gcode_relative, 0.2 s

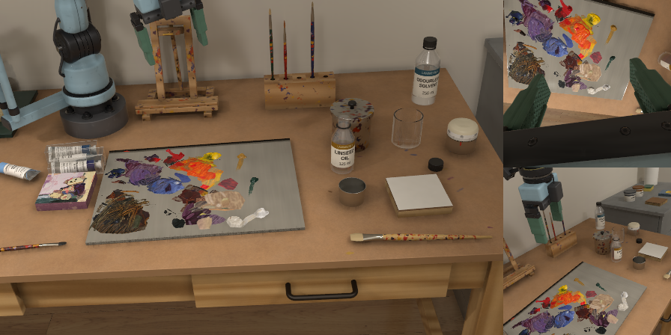R 357 6 295, -2 15 -99, 35 93 13, 94. Camera 1205 -619 753, -60 56 -58, 71 70 -6

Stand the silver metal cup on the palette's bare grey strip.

G91 G1 X19.4 Y8.3 Z-11.2 A3.4 B1.1 C-6.9 S94.0
